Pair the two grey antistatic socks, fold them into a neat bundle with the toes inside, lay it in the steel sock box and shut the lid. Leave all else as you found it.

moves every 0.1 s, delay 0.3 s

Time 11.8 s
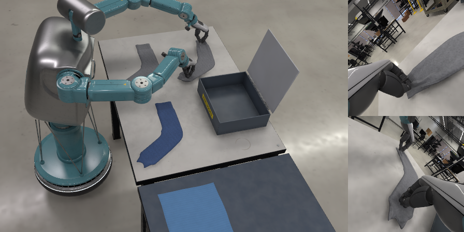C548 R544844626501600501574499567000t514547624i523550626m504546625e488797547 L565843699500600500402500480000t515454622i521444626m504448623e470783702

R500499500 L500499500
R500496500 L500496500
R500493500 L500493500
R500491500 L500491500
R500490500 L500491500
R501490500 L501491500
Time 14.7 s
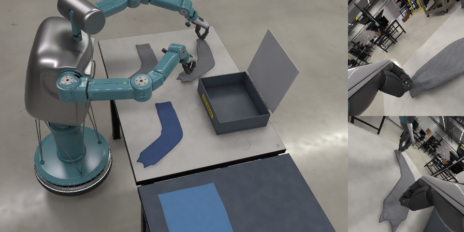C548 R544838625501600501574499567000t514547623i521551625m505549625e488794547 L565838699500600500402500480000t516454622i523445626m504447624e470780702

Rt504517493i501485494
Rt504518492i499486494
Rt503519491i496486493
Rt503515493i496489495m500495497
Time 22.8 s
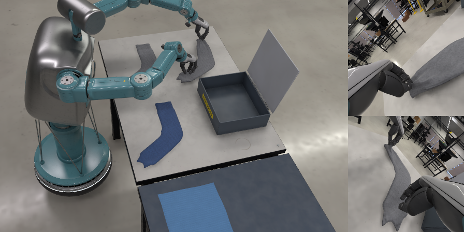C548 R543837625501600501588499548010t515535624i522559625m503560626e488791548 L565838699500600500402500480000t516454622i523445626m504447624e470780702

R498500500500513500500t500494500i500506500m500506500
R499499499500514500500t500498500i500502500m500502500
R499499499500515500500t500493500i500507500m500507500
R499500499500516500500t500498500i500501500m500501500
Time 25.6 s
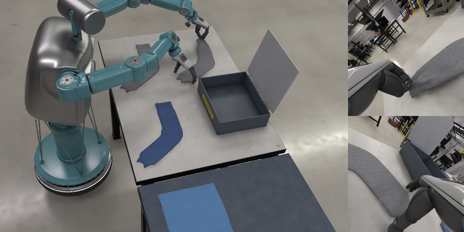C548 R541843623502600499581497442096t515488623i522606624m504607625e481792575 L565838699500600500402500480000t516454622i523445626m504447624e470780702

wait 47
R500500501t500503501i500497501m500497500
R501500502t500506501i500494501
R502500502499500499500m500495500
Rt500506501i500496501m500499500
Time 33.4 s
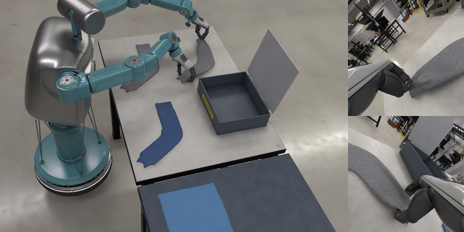C548 R542844623503600498581496442056t515512624i521583625m504583625e480793577 L565838699500600500402500480000t516454622i523445626m504447624e470780702

Rt500504500
Rt500505500m500497500
Rt500505500
Rt500502500i500498500
Rt500508500i500494500m500497500
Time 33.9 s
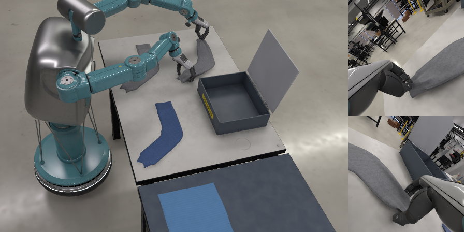C548 R542844623503600498581496442058t515508624i521581625m504581625e480793577 L565838699500600500402500480000t516454622i523445626m504447624e470780702

Rt501515499i500491499m500495499
Rt501517498i500490499m500494499
Rt501517498i500492499m500494499
Rt500499501i500504501m500500501
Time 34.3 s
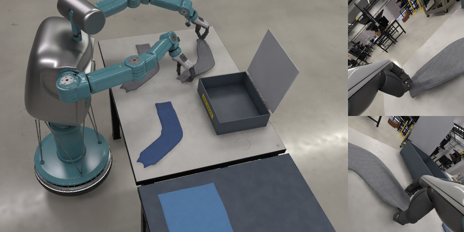C548 R541844623503600498581497442053t515510624i521577625m504579625e480793577 L565838699500600500402500480000t516454622i523445626m504447624e470780702

Rt499493501i500507501m500502501
Rt499490502
Rt499490501
Rt499491501
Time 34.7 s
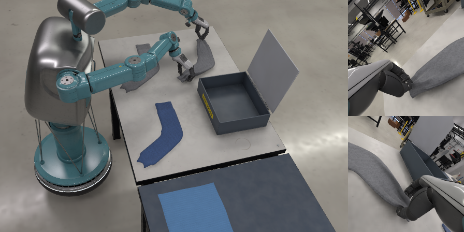C548 R542844623503600498581496442034t516524624i521571625m504574625e480793577 L565838699500600500402500480000t516454622i523445626m504447624e470780702

Rt499491500
hold
Rt499492500
hold
hold
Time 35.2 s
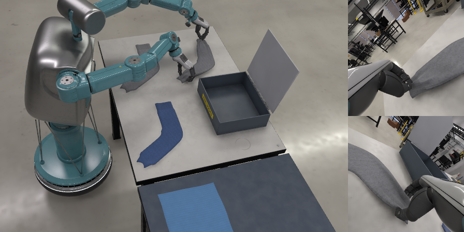C548 R542844623503600498581496442043t515518624i521576625m504576625e480793577 L565838699500600500402500480000t516454622i523445626m504447624e470780702

Rt500503500i500496500m500497500
Rt500507499i500495499
Rt501518497i500489498m500494498
Rt502528493i500484496m500491497
Rt502521495i500488497m500493498
Rt500505500i500496500m500496500
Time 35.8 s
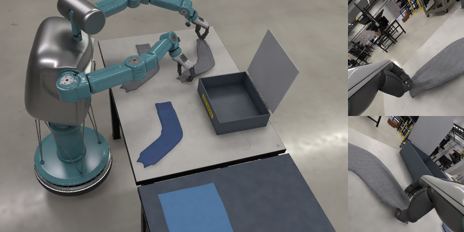C548 R542844623503600498581496442042t515517624i521573625m504574625e480793577 L565838699500600500402500480000t516454622i523445626m504447624e470780702

Rt499495503
Rt499493503i500502502m500499501
Rt500498502i500499501m500498501
Rt501505499i500495499m500495500
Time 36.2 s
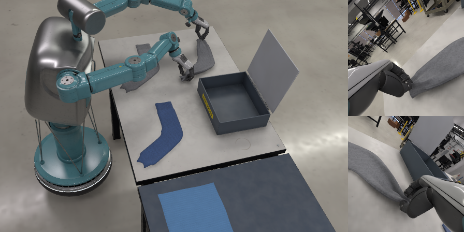C548 R542845623503600498581496442010t516538620i521561623m504566623e480793577 L565838699500600500402500480000t516454622i523445626m504447624e470780702

Rt501509497i500492498m500494499
Rt502518494i499487496m500491498
Rt502518493i499488496m500492498
Rt502519492i499487495m500493498
Rt502520491i499485494m500493497
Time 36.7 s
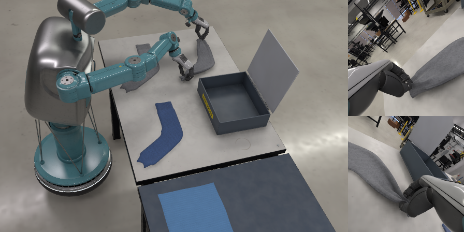C548 R542845623503600498581496442007t516538622i521558623m504562624e480793577 L565838699500600500402500480000t516454622i523445626m504447624e470780702

Rt502521491m501492497
Rt502521490i500484493
Rt503522490
Ri500483493m500491497
Ri499483493
hold
Rt503523489i500482493m500491496
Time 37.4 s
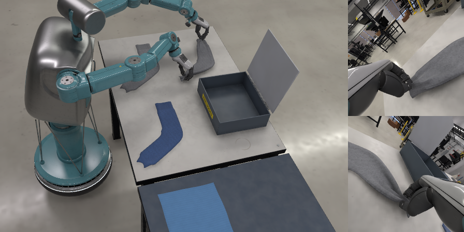C548 R542845623503600498581496442002t517540622i521557624m505558624e480793577 L565838699500600500402500480000t516454622i523445626m504447624e470780702

Rt502524489
hold
Ri500482492m501491496
R500500500t503525489
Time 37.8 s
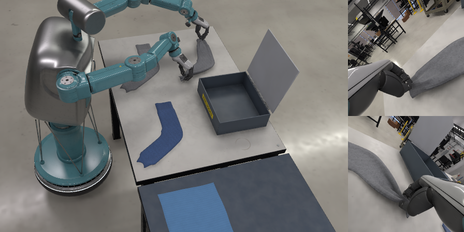C548 R542845623503600498581496442002t517540622i521556624m504557625e480793577 L565838699500600500402500480000t516454622i523445626m504447624e470780702

R500498500m501490496 L500499500
R500495500 L500498500
R500491501t502526488 L500496500
R501489501 L499494500
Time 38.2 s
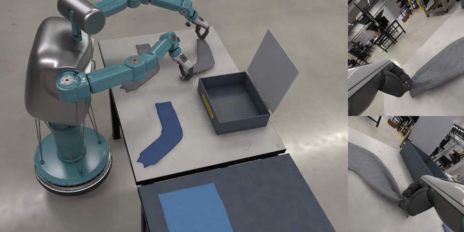C548 R542845623503600498581496442002t517539623i524555625m504557625e480793577 L565838699500600500402500480000t516454622i523445626m504447624e470780702

R500487501 L499493500
R500487500 L500493500
R500489501 L501494500
R500491501 L501495499
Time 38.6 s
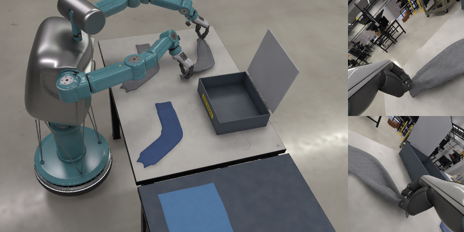C548 R542841623503600498581496442002t517539623i526555624m505558626e480792577 L565836699500600500402500480000t516454622i523445626m504447624e469779702

R500493501 L500496500
hold
hold
hold
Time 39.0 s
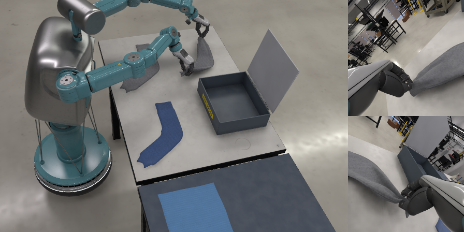C548 R542837624503600498581496442002t517539623i526555624m505558626e479789578 L565834699500600500402500480000t516454622i523445626m504447624e469778702

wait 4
R499498499 L499497499
R499495498 L497493498500499500500e496498504
R499492497500499500500 L496490497
R498490496 L496490496500499500500
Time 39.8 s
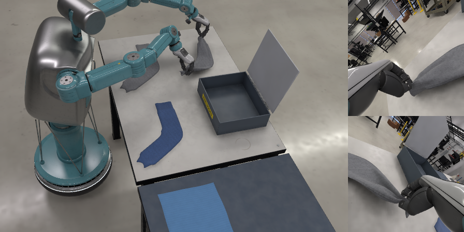C548 R542836624503600498581496442002t517539623i526555624m505558626e479789578 L565833699500600500402500480000t516454622i523445626m504447624e469778702

R498490494500499500500 L494489496500499500500
R497490494500499500500 L493488495500498500500
R496491493500499500500 L492489495
R495491493500498500500 L492490494500499500500
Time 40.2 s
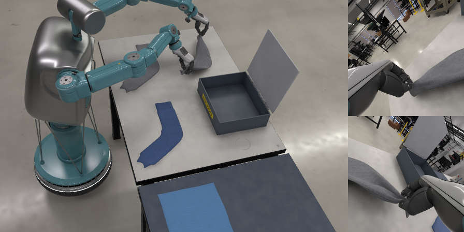C548 R541833623503600498582496442002t517539623i526555624m505558626e480787576 L564830698500600500402500479000t516454622i523445626m504447624e468776703

R495492492500498501500 L490491493500498500500
R495493492500497501500e505499484 L489492492500497500500
R495495491500497500500 L489493493500497500500
R495496490500497500500 L490494492500497501500
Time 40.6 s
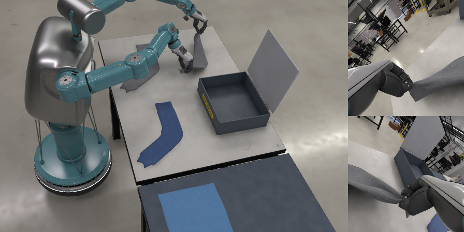C548 R540829620504600498582496444002t517539623i526555624m505558626e482784570 L561826696500600500403500477000t516454622i523445626m504447624e465772705

R494496491 L489495492500497501500
R494496492500498501500 L489496493500498500500
R495497493500498501500 L491498495500498500500
R497498494500498500500 L493498496
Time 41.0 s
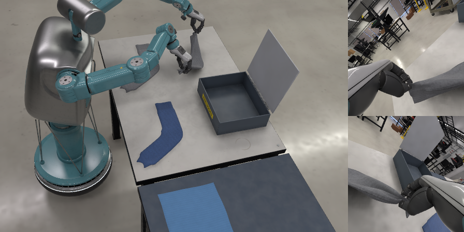C548 R537826616504600498585496448002t517539623i526555624m505558626e484783563 L556822693500600500404500473000t516454622i523445626m504447624e462768706

L496500497
hold
L500500500
R499500500
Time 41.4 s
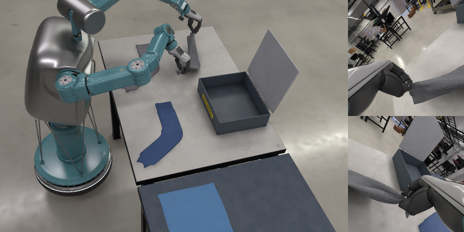C548 R535825613503600498586496450002t517539623i526555624m505558626e485782558 L552821690500600500405500470000t516454622i523445626m504447624e460766707

hold
hold
hold
hold
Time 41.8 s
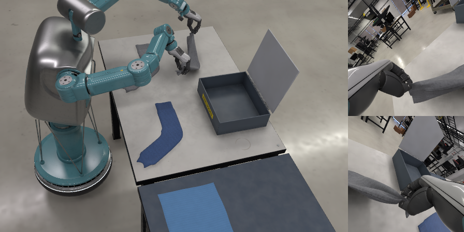C548 R535825613503600498587496450002t517539623i526555624m505558626e485782558 L552821690500600500404500470000t516454622i523445626m504447624e460765708

B499499500
B492499500
B480498500
B465498500
B453497500
B445496500
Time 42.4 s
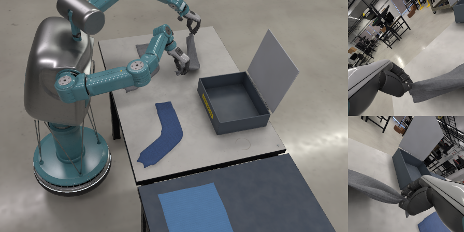C548 R534825612503600498587496450002t517539623i526555624m505558626e484782557 L551821690500600500404500470000t516454622i523445626m504447624e459765707

B442496500
R500500500 B442496500
B447496501
B455497501
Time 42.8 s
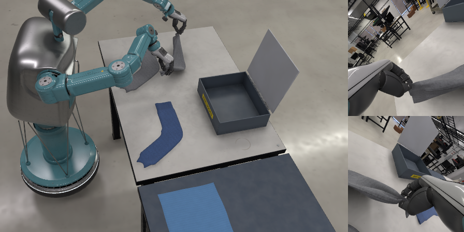C548 R512825610503600498587496450002t517539623i526555624m505558626e465782555 L529821687500600500404500470000t516454622i523445626m504447624e440765705

B467498500
B481499500
hold
hold
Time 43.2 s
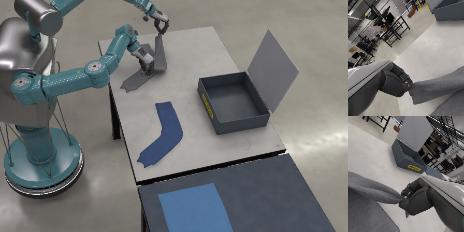C548 R490825608504600498587496450002t517539623i526555624m505558626e442782553 L506820685500600500405500470000t516454622i523445626m504447624e416765702

hold
hold
hold
hold
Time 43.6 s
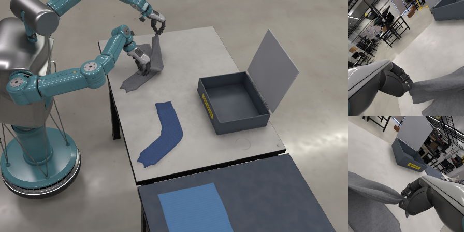C548 R487825607503600498587496450002t517539623i526555624m505558626e437782552 L504821684500600500405500470000t516454622i523445626m504447624e411765702

hold
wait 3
R500502500 L500503500
R499504500 L499506500
R499506500 L498508500
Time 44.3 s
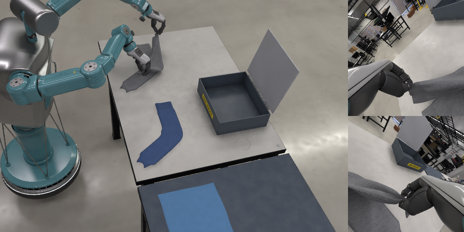C548 R487825607503600498587496450002t517539623i526555624m505558626e437782552 L504821684500600500405500470000t516454622i523445626m504447624e411765702

R498506499500499500500 L498509500
R498507499 L497510500
R497508499 L497511500500499500500
R497508499 L495511500
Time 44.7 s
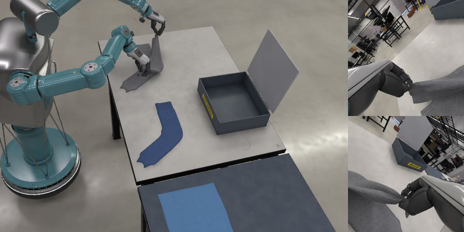C548 R487826607503600498587496450002t517539623i526555624m505558626e438783552 L503823684500600500405500470000t516454622i523445626m504447624e411766702

R496508499500499500500 L494511500
R495508499 L493509500
R495507499 L493509500499499500500
R494507499500499500500 L491507499
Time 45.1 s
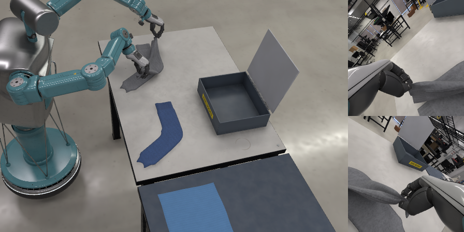C548 R486830607503600498587496451002t517539623i526555624m505558626e438784551 L502827684500600500405500470000t516454622i523445626m504447624e411767703

R492506498 L490506500
R490506498 L488505499500499500500
R490505498 L487505499
R491506498500499501500 L486504499
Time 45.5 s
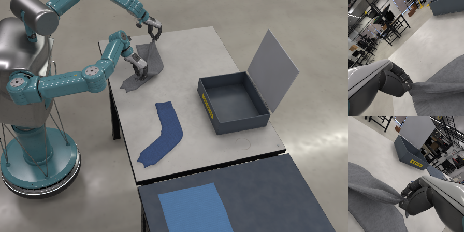C548 R483833607504600498588496452002t517539623i526555624m505558626e439786549 L499831684500600499405500469000t516454622i523445626m504447624e409767705

R491506499e500498496 L485503499
R491506499e500495497 L486504498
R492504499e500495499 L486505499500499500500
R493505499e500498498 L488505499
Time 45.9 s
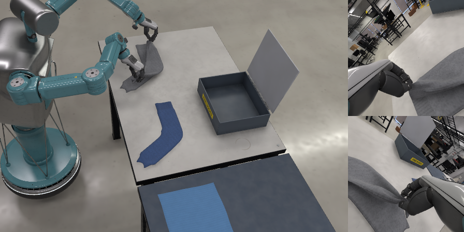C548 R479835606503600498588496453002t517539623i526555624m505558626e439787547 L493833684500600499405500468000t516454622i523445626m504447624e406767708

R492505499 L489504498
R492505499 L489505498500500501500
R493505499 L489506499
R494504499 L491505500
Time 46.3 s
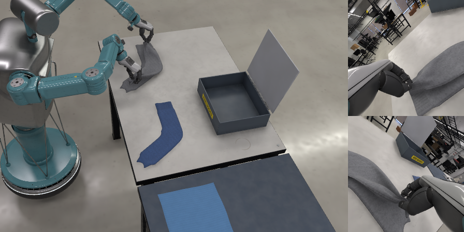C548 R476837605503600498588497453002t517539623i526555624m505558626e439785546 L488835683500600499406500467000t516454622i523445626m504447624e403767711

R494503499 L492504500
R495503500 L493503499
R496503500 L494502500
hold
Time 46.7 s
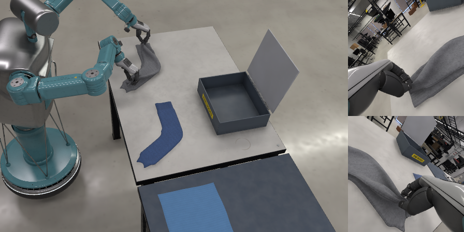C548 R473839605503600499588497453002t517539623i526555624m505558626e439786545 L483837683500600500406500467000t516454622i523445626m504447624e401767713

hold
hold
hold
hold
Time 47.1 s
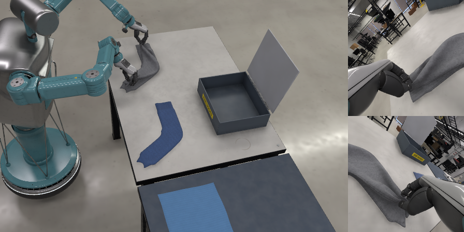C548 R471840605503600498588497453002t517539623i526555624m505558626e439786545 L481838683500600499406500467000t516454622i523445626m504447624e399767714

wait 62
R499502500 L499504500
R499503500 L499507501
R499504500 L499508501
R499503499 L499506501
R499503499 L499505501
Ri494483493 L499504501
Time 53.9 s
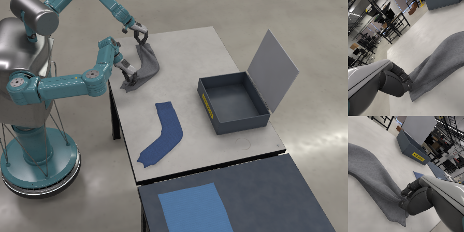C548 R471841605503600499588497453002t517539623i526555624m505558626e439787545 L481839683500600500406499467000t516454622i523445626m504447624e400768714

Rt500519492i494488495m500492496 Lt502485493i497516493m500505498
Rt499505498i496496498m500498498 Lt500498499i497506497m500499500
R500500499t498496501i498504500m500502499 Lt499508502i498499499m500496501
Rt499494501i499505500m500503500 Lt499510503i498498500m500495501
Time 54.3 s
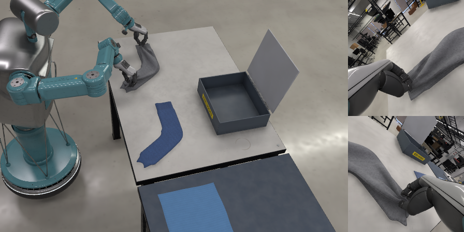C548 R471842604503600499588497453002t517539623i526555625m505558626e439787544 L480841683500600500406499467000t516454622i523445626m504447624e400769714

Rt499494502i499505501 Lt500510503i499499500
Rt500494501i499505501m499504501 Lt500508501i499497500m500496500
Rt500493500i500506500m500506500 Lt500504500i500497500
Rt500495500m500505500 Lm500498500
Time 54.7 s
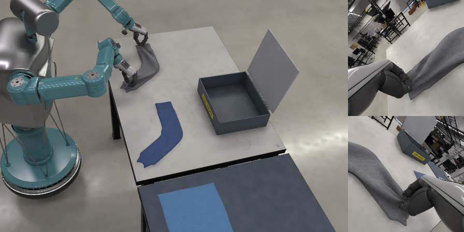C548 R471842604503600499588497453007t515536624i522558625m505559625e439787544 L480842683500600499406499467001t515460623i521444625m504444625e400769715

Rt500497500i500503500
Rt500498500i500502500m500502500 Lt500502500i500497500m500497500
Rt500494500i500506500m500506500
Rt500495500
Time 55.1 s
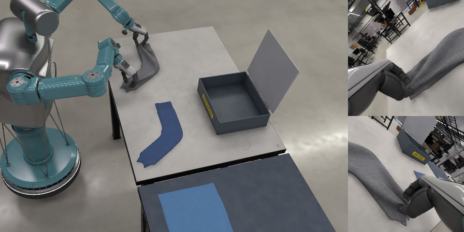C548 R471842604503600499588497453021t515529624i521564625m504564625e439787544 L480842683500600499406499467011t515467624i521440625m504440625e400769714

hold
hold
hold
Rt500497500i500502500m500502500 Lt501503500i500498500m500498500
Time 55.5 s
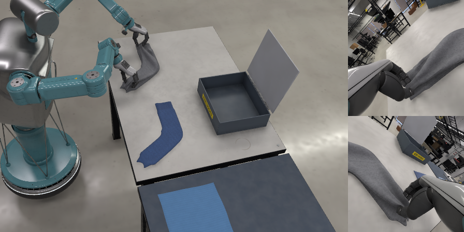C548 R471842604503600499588497453030t515524624i521569625m504569625e439787544 L480841683500600499406499467016t515468624i521438625m504437625e400769714

Rt500494500i500505500m500506500 Li500497500m500497500
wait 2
Rm500501500
hold
Rt501498500i500502500m500502500 Lt500503500i500498500m500498500
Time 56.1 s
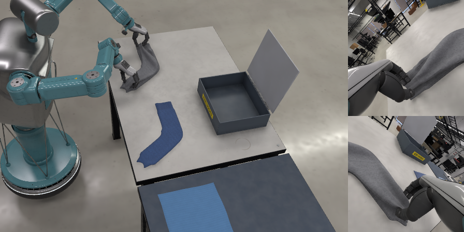C548 R471842604503600499588497453041t515519624i521575625m504576625e439787544 L480841683500600499406499467021t515471624i521435625m504435625e400769714

Rt501494500i500506500m500505500
Rm500505500 Li500498500m500498500
Rt500496500
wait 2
Rt500498500i500502500m500502500 Lt500503500i500497500m500498500
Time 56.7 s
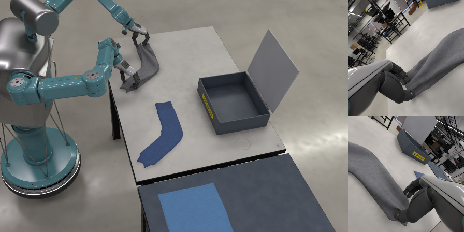C548 R471842604503600499588497453052t515513624i521580625m504581625e439787544 L480841683500600499406499467026t515474624i521433625m504433625e400769714

Rt500494500i500506500m500506500 Lm500497500
hold
L500501500
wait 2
Rt500498500i500502500m500502500 Lt500503500i500498500m500498500
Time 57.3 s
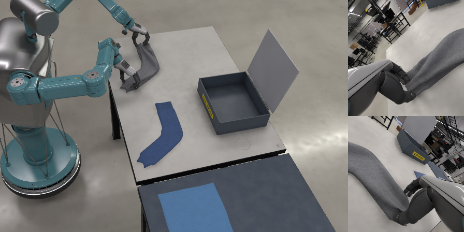C548 R471842604503600499588497453063t515508624i521586625m504586625e439787544 L480841683500600499406499467032t515476624i521430625m504430625e400769714

Rt500494500i500505500m500506500 Li500497500m500497500
Ri500505500m500505500
hold
hold
hold
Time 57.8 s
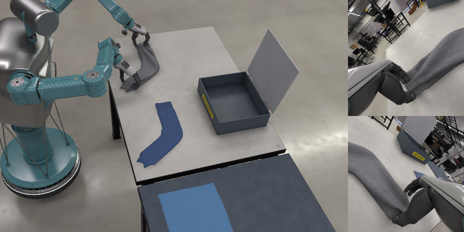C548 R471842604503600499588497453070t515505624i521589625m504589625e439787544 L480842683500600499406499467036t515478624i521428626m504428625e400769714

Rt500497500i500503500m500503500 Lt500503500i500498500m500498500
Rt500494500i500506500m500506500 L501499500i500497500
Lm500498500
hold
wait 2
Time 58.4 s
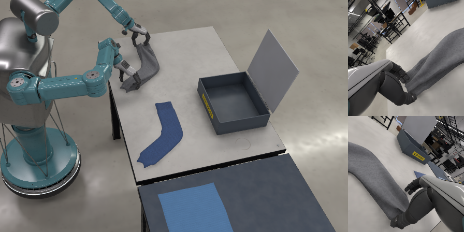C548 R471842604503600499588497453082t515498624i521595625m504595625e439787544 L480842683499600499406499467041t515481624i521425626m504425625e400769714

R499497500 L500498501
R499494500t500499500i500501500m500501500e499491500 L500496500t500501500m500499500
R500491499 L500495500
R500490499m500502500 L500494499i500499500
R499489498 L499492499
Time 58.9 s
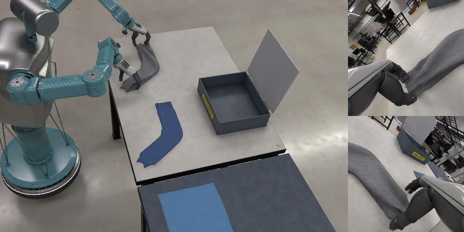C548 R471841604503600499588497453089t515495624i521599625m504598625e439787544 L480841683500600499406499467043t515482624i521424626m504424625e400769714

R498488497t500499500i500501500m500502500e498488497 L499490499t500501500m500499500
R498487496e497484496 L498489499
R499485494500499500500e497483495 L498489499t500503500i500498500m500498500
R498484491500497500500 L498489499500502500500
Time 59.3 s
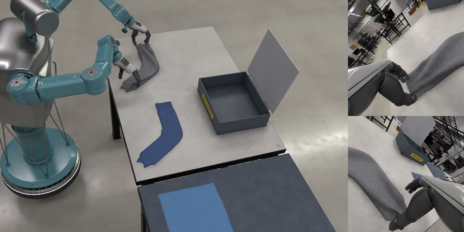C548 R470837604503600499588497453091t515494624i521600625m504600625e439783544 L480838683500600499406499467045t515483624i521423626m504423625e399768714

R496483487500494500500 L498488498500503500500i500498500m500498500
R492481478500491501500 L497486497500505500500t501504500i500496500m500496500
R487480468500490501500 L496485497500507500500t501502500i500498500m500498500
R485478459500490501500 L496485497500509500500t500507500i500493500m500493500
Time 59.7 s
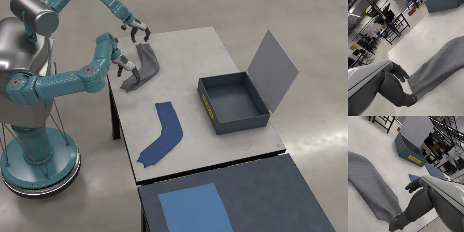C548 R470831600503600499590497456093t515493624i522601625m504601625e438777541 L480833683500600499405499469049t515485624i521421626m504421625e398766715

R484478453500490501500 L495485496500509500500t500502500i500498500m500498500
R484480449500490502500 L493484495500508500500t500507500i500493500m500493500
R484482447500490502500 L492483494500508500500t500502500i500498500m500498500
R486485450500490501500 L491483493500509500500t500507500i500493500m500493500
